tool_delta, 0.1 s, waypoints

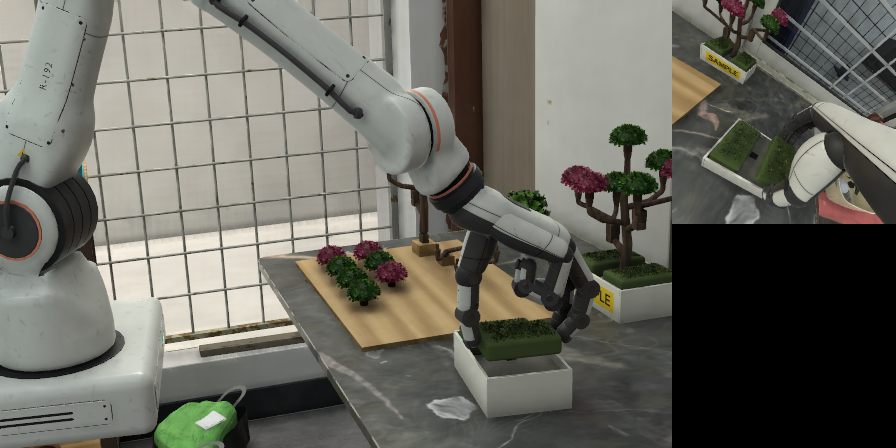R 199 446 1080, 0 100 1, 99 0 14, 89, tips 21 8 177, 33 118 178, 9 118 178, -14 60 79, -31 60 72. Base. Camera 544, -1 27 96, 100 6 0

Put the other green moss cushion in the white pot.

R500500508500498499486t500516500i499492500m500492499r500500500l501500500 B500499500
